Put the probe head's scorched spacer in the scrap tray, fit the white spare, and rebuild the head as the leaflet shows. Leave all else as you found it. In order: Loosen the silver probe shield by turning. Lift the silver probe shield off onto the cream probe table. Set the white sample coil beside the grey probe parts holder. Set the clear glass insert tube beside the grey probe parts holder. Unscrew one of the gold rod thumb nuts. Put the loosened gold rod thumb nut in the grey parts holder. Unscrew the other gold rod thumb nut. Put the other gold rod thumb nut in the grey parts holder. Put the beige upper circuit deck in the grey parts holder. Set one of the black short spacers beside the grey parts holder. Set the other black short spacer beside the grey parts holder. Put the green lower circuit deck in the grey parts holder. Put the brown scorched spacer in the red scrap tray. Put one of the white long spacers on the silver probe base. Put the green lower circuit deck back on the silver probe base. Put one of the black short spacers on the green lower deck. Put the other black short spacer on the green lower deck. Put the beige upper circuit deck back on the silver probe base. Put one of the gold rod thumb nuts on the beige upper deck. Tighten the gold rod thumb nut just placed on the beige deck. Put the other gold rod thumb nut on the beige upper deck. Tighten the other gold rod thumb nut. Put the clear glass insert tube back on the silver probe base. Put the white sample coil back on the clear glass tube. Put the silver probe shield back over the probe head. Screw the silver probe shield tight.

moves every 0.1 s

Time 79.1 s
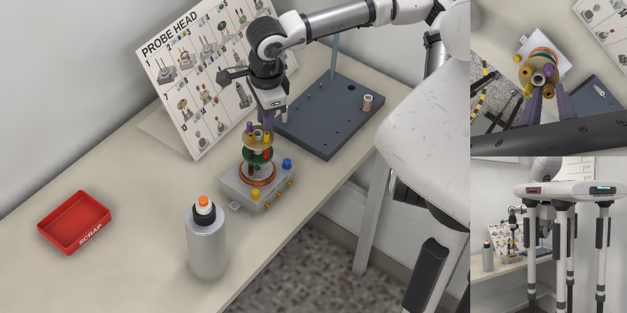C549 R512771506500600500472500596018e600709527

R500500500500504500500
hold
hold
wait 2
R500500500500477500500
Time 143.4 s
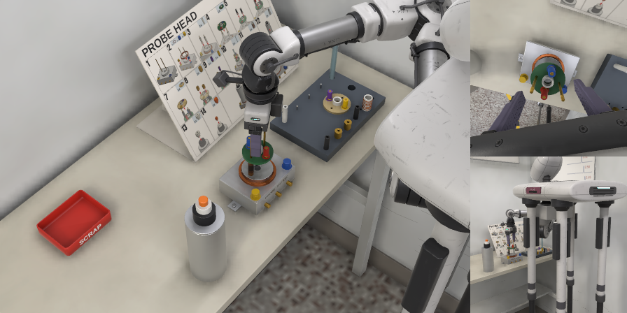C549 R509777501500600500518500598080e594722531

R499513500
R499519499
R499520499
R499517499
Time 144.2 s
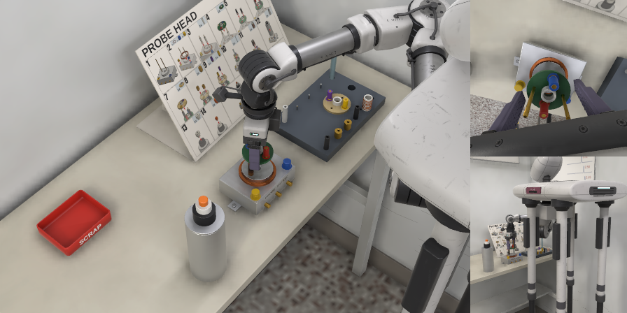C549 R508788501500600500517500598080e593726532

hold
hold
R500500500500500500479
hold
hold
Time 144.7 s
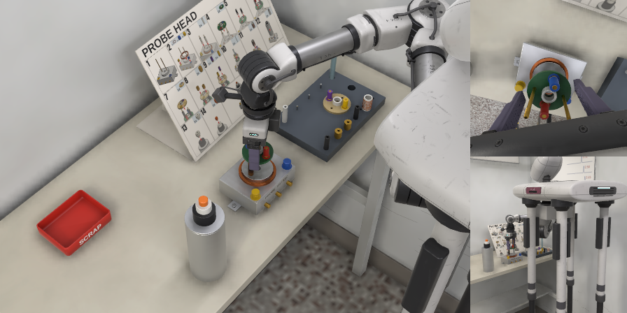C549 R508788501500600500517500598073e593726532

hold
hold
hold
hold
R500500500500500500504
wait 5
R500491500
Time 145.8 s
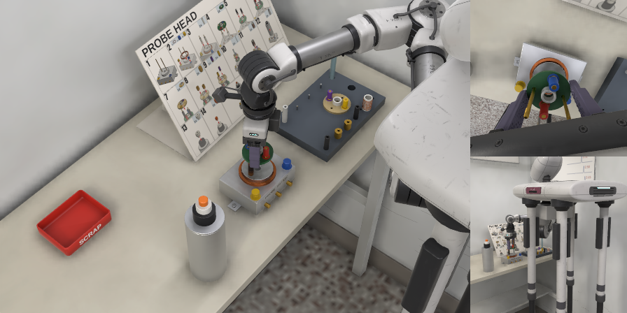C549 R508788501500600500517500598066e593726532

R500482500
R500476500
R501474500
R500473500
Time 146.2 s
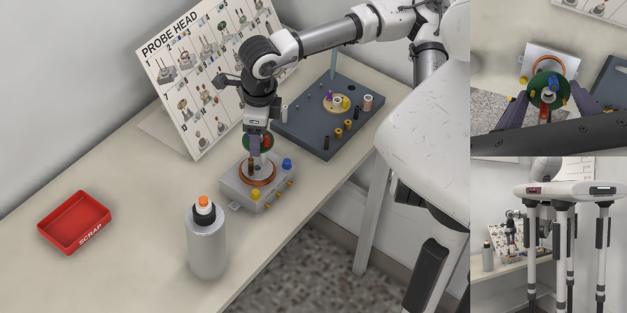C549 R508779501500600500518500598066e594722531

R500472501e499490498
R502471503
R507472508
R517478519
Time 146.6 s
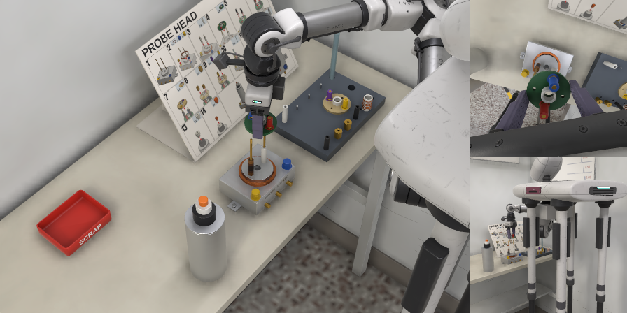C549 R510765504500600500517500598066e595717530

R526487530
R530500537
R529511538
R529520537
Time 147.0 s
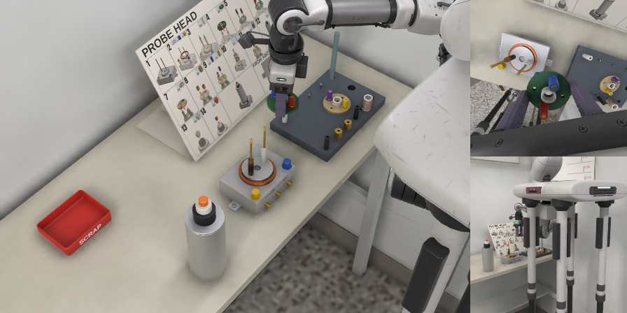C549 R523767519499600499517501598066e611721527

R529525535
R529530534
R527535531
R523540526
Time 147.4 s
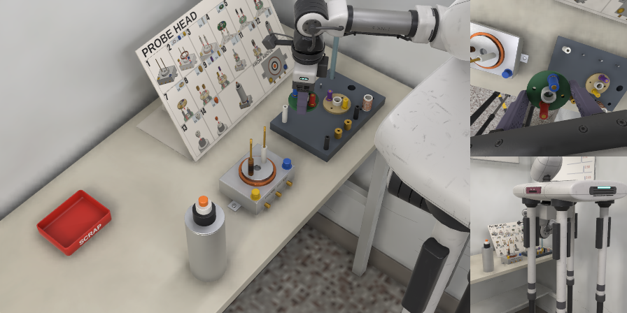C549 R535781532500600499517501598066e624730522

R518543522
R513546518e511526495
R508548514
R504543508
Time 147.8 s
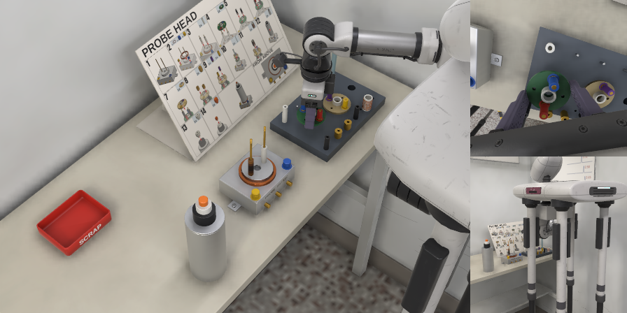C549 R540798539500600499517501598066e629741519

R503533504
R502521501
R501513501
R500507501
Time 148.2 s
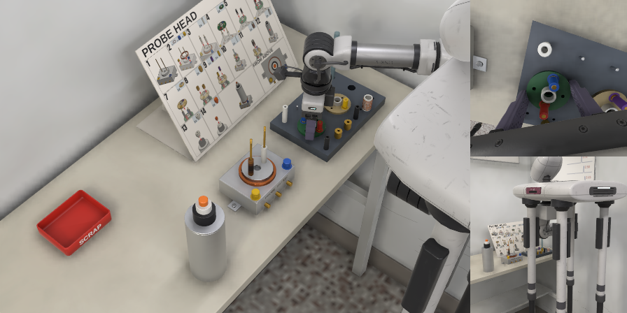C549 R541809540500600500517500598066e629746519

R500503501500500500514
R500501501
hold
hold
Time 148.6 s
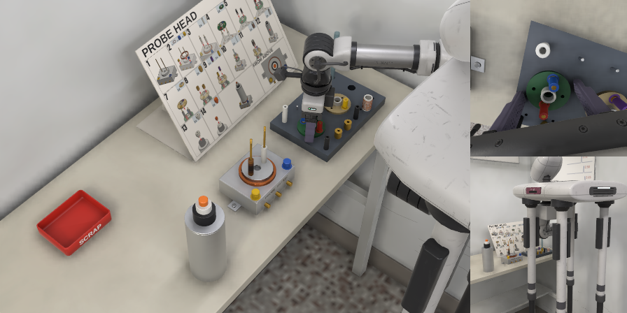C549 R541810540500600500517500598080e629746519

hold
hold
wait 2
R500489500
R500477501500500500460
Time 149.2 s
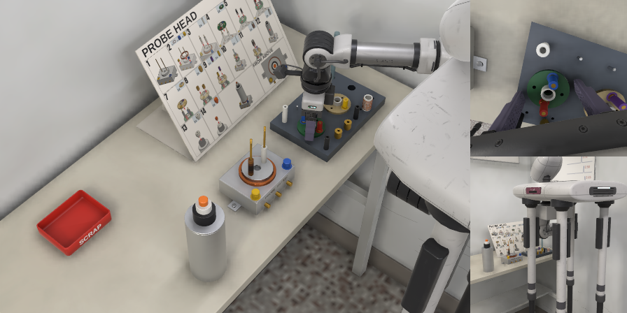C549 R541806540500600500517500598080e629745519

R500465500500501500460e499485501
R499457498500501500460e500481501
R495452492500503500500e496478503
R491452486500505500500
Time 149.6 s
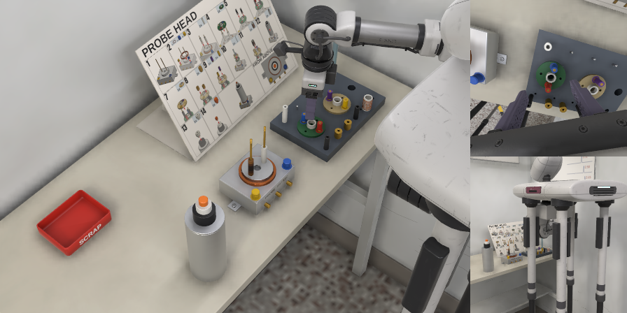C549 R540788538500600500521500598062e629737519

R485456480500507500460
R479460475499510499470
R476465471499513499500
R475470468500514500500
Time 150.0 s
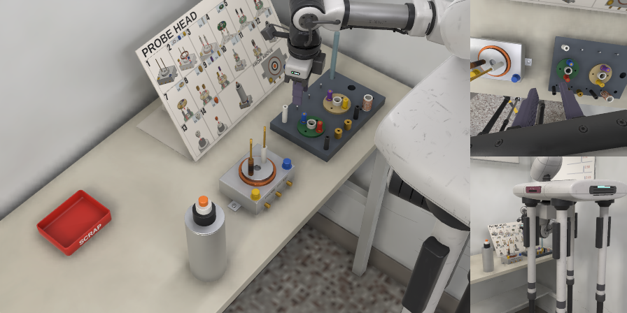C549 R531771527500600500536500593028e621727523

R474475465500515500500
R472479463499515500500
R470484462499514500500
R469489462500513500500
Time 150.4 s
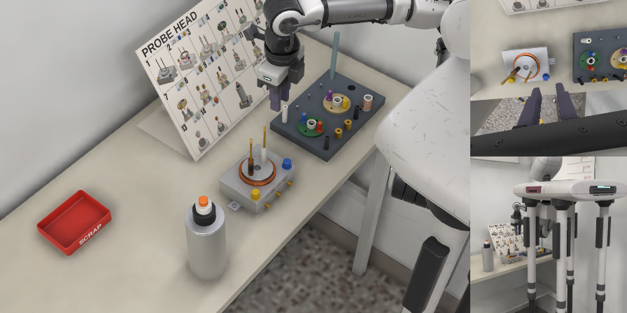C549 R518763512500600500555500583025e608716526

R468498461500511500500
R470507462500508501500
R477519472499505501500
R485527483499503500500
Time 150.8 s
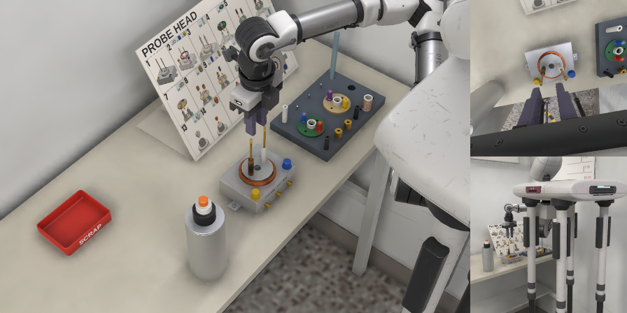C549 R506768499500600500564500577025e592711529

R492533491
R496534496
R499531499500500501500
R500525500
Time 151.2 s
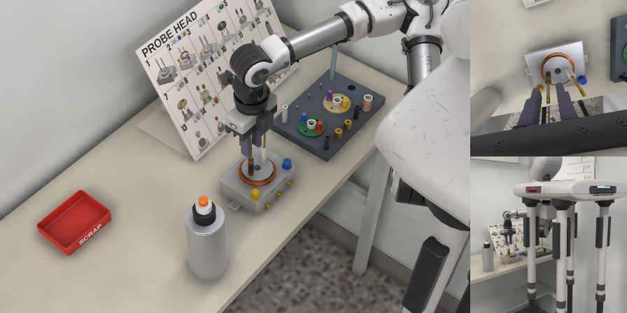C549 R505781497500600500564500577025e588716531

R500514500
hold
hold
hold
R500507500
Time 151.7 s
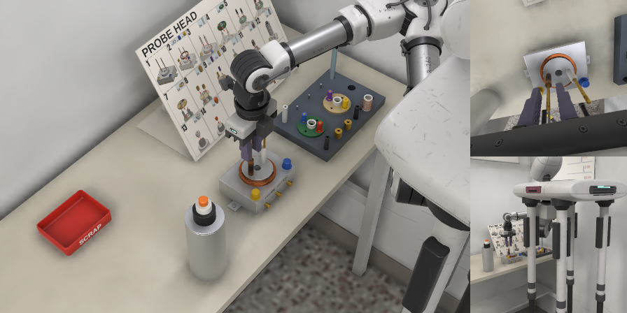C549 R505784497500600500564500577025e588718532

R500515500
R500518500
R500516500
R500510500
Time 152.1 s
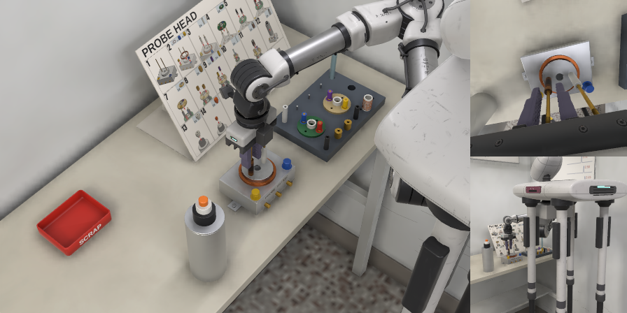C549 R505790497500600500564500577025e587721532

R500505500
hold
hold
R499500500500500500483
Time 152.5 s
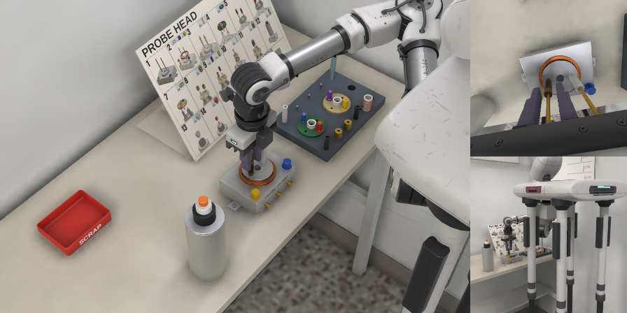C549 R505792497500600500564500577025e587721532

hold
R500500500
hold
hold
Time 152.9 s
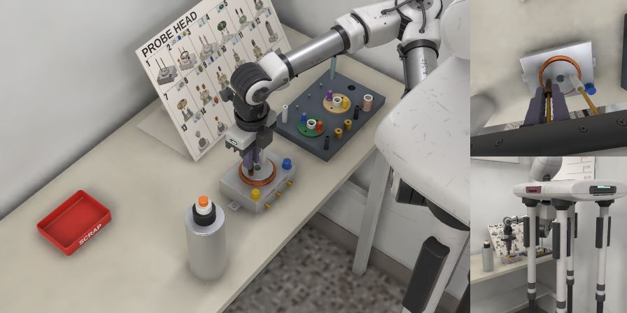C549 R505792497500600500564500577012e587721532

hold
hold
hold
R500490499e501498499
R499479499e501493498
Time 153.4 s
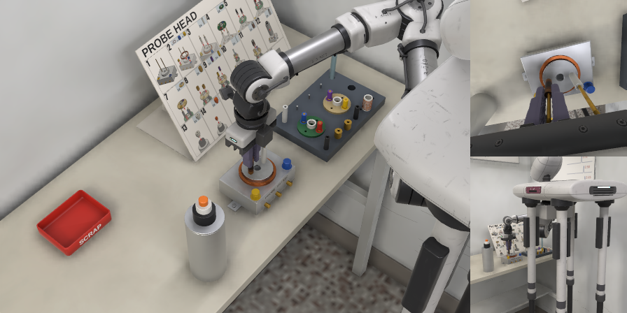C549 R505789497500600500564500577011e587721532

R500471500e503488497
R500466500e503485496
R500464500
R500464500
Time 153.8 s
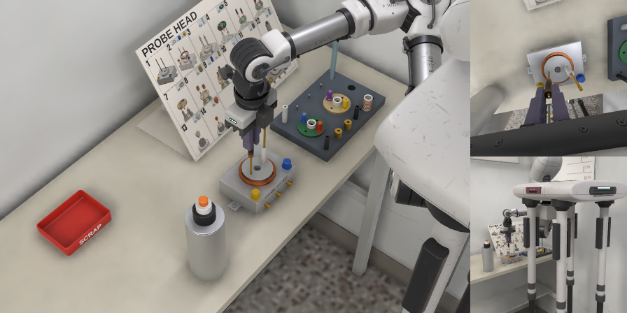C549 R505774497500600500564500577011e589715531

R500463501
R500464502
R494470500
R485478497500501500500
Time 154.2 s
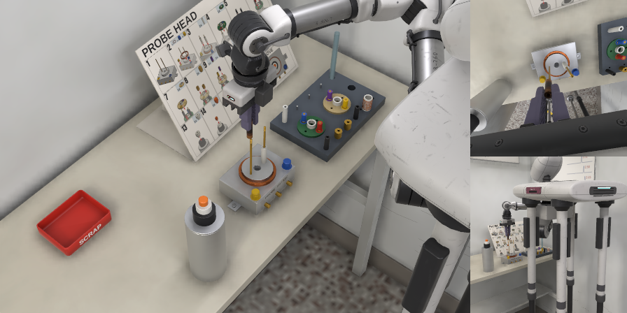C549 R503760497500600500564500576011e589708529

R470488491500502500500
R457495487500503500500
R449499483500504500500e442504497
R447502482501506500500e440514497
